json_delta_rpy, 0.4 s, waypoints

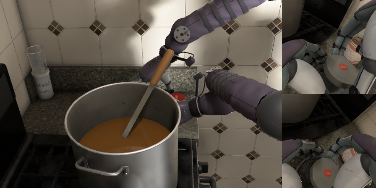R 659 -261 998, -1 -2 -100, 92 40 -1, 80, tips 13 -6 139, 24 89 141, 6 89 141, -9 32 70, -22 32 63. L 659 -259 959, 56 -66 -50, -76 -65 0, 103, tips 15 20 139, 21 -97 141, 5 -99 141, -12 -94 136, -27 -92 121. Camera 581 674 1668, 11 -82 -57, -99 -10 -5

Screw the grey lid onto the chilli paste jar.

{"right": {"position": {"x": 1.1, "y": 0.4, "z": 2.2}, "rotation": {"roll": 0.7, "pitch": -0.7, "yaw": 46.3}, "grip": 0.69, "thumb": {"thumb_x": 1.6, "thumb_y": 1.3, "thumb_z": 0.8}, "index": {"index_x": 0.0, "index_y": -0.2, "index_z": 0.0}, "middle": {"middle_x": 0.0, "middle_y": -0.2, "middle_z": 0.0}, "ring": {"ring_x": 0.0, "ring_y": 0.2, "ring_z": -0.3}, "little": {"little_x": 0.0, "little_y": 0.0, "little_z": 0.2}}, "left": {"position": {"x": 0.7, "y": -0.2, "z": -0.9}, "rotation": {"roll": 0.1, "pitch": -0.2, "yaw": -0.1}, "grip": 0.77, "thumb": {"thumb_x": -2.0, "thumb_y": -39.0, "thumb_z": 6.0}, "index": {"index_x": -1.4, "index_y": 28.0, "index_z": -2.0}, "middle": {"middle_x": 1.3, "middle_y": 16.9, "middle_z": -1.1}, "ring": {"ring_x": 0.0, "ring_y": 5.2, "ring_z": -0.2}, "little": {"little_x": -0.1, "little_y": 0.0, "little_z": 0.0}}}
